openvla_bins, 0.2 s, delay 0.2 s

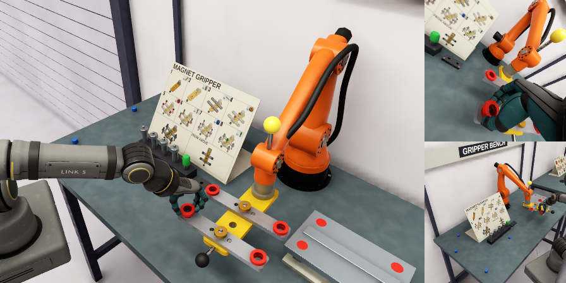R -59 160 809, -2 81 59, 90 -25 36, 29, tips 13 17 104, 18 58 105, 3 59 105. Base. Camera 782, 1 -80 -60

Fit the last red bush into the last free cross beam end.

128 129 128 128 128 128 29 128 128 128 128 128 128 128 127 128 128 128 128
